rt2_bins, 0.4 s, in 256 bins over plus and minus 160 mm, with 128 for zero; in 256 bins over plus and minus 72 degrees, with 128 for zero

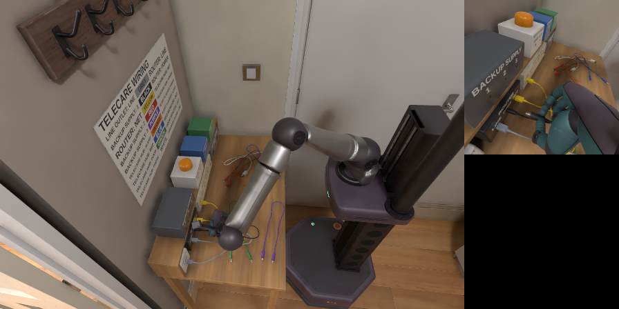R 594 242 937, 42 0 -91, 1 -100 0, 1, tips 17 34 106, 19 56 109, 6 45 62, -10 43 56, -22 42 51. Base. Camera 394 685 1845, 14 -67 -73, -99 -13 -6

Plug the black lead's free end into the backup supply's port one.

0 156 130 134 128 128 126 255 129 131 126 129 126 126 128 128 128 128 128 128 128 128 128 128 128 128
